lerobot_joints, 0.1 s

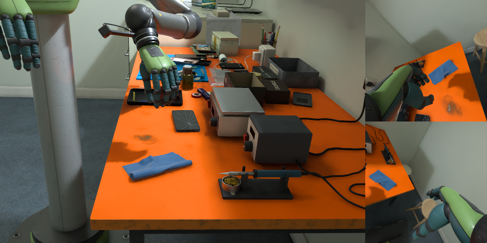R joints 56 18 -54 103 34 -90 40, 559 0 1011, 0 0 -100, 94 35 0, 96, tips 15 -12 123, 21 106 124, 4 106 125, -13 107 122, -28 104 102. L joints 13 46 -29 121 12 -79 57, 494 278 874, 9 2 -100, -96 -26 -10, 34, tips 15 -22 124, 21 -71 126, 4 -71 125, -12 -72 122, -28 -74 109. Camera 1314 114 1192, -87 26 -41, 27 96 4
{"right_j1.pos": 55.9, "right_j2.pos": 18.0, "right_j3.pos": -53.6, "right_j4.pos": 103.4, "right_j5.pos": 34.4, "right_j6.pos": -90.4, "right_j7.pos": 40.1, "right_grip.pos": 100, "right_thumb_x.pos": 14.9, "right_thumb_y.pos": -12.0, "right_thumb_z.pos": 123.1, "right_index_x.pos": 21.1, "right_index_y.pos": 105.6, "right_index_z.pos": 124.2, "right_middle_x.pos": 3.9, "right_middle_y.pos": 106.3, "right_middle_z.pos": 125.3, "right_ring_x.pos": -12.6, "right_ring_y.pos": 106.7, "right_ring_z.pos": 121.6, "right_little_x.pos": -28.2, "right_little_y.pos": 104.3, "right_little_z.pos": 102.2, "left_j1.pos": 12.8, "left_j2.pos": 46.0, "left_j3.pos": -29.5, "left_j4.pos": 120.7, "left_j5.pos": 11.8, "left_j6.pos": -78.8, "left_j7.pos": 57.4, "left_grip.pos": 35, "left_thumb_x.pos": 15.2, "left_thumb_y.pos": -22.1, "left_thumb_z.pos": 124.2, "left_index_x.pos": 21.0, "left_index_y.pos": -71.0, "left_index_z.pos": 125.6, "left_middle_x.pos": 4.0, "left_middle_y.pos": -71.2, "left_middle_z.pos": 125.1, "left_ring_x.pos": -12.3, "left_ring_y.pos": -72.3, "left_ring_z.pos": 122.1, "left_little_x.pos": -27.6, "left_little_y.pos": -73.7, "left_little_z.pos": 109.5}

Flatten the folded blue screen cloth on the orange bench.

{"done": true}
